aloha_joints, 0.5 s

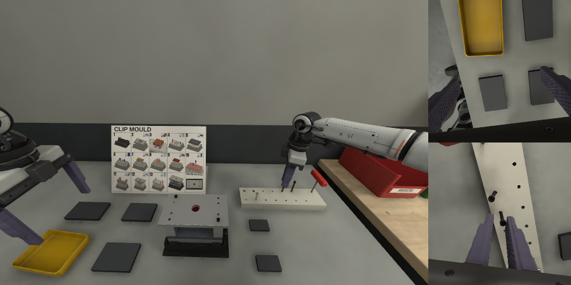R joints 96 39 -103 69 -83 83 -37, 574 -294 92, 0 0 -100, -91 41 0, 20. L joints 133 75 -124 110 -78 93 -60, 393 394 179, 0 0 -100, 100 -4 0, 128. Torso joints 394. Base. Camera 160 -1 526, 86 -1 -51, -1 -100 0
[2.315, 1.310, -2.167, 1.917, -1.360, 1.628, -1.050, 1.00, 1.677, 0.682, -1.789, 1.204, -1.440, 1.456, -0.645, 0.15, 0.394, 0.000, 0.000, 0.000]

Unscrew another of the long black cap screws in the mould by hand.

[2.316, 1.310, -2.167, 1.918, -1.360, 1.628, -1.049, 1.00, 1.766, 0.617, -1.761, 1.311, -1.395, 1.538, -0.068, 0.19, 0.394, 0.000, 0.000, 0.000]
